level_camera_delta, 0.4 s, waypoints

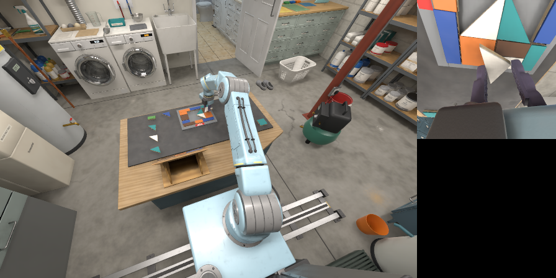R 2 681 765, 0 100 0, -62 0 78, 34. Base. Camera 744, 0 80 60, 100 0 0

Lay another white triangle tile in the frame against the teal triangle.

R432504514500452500494 B500500500
